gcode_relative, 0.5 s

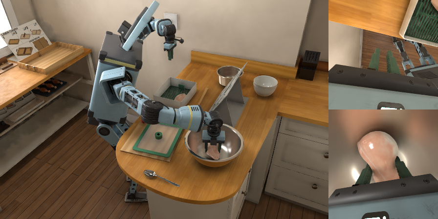R 524 -540 21, 0 1 -100, 98 -18 0, 55. L 359 252 190, 0 1 -100, -50 -86 0, 18. Base. Camera 275 -1629 1107, 0 81 -59, 100 -5 -6

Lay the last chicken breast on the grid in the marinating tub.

T1 G91 G1 X-0.5 Y-3.0 Z3.5 A-0.4 B-0.2 C0.0 S39.0
